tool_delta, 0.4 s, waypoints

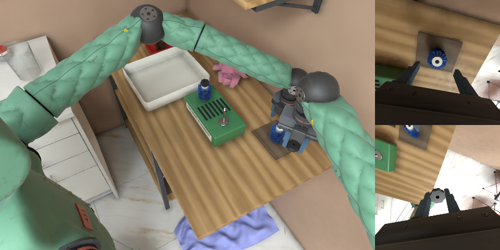R 266 664 449, 0 100 0, 86 0 -50, 34. L 321 855 684, 0 100 1, 45 0 -89, 84. Camera 974, -3 78 62, 100 4 0

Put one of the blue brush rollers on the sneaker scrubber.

R500500500500500500491 L508496566499499500500
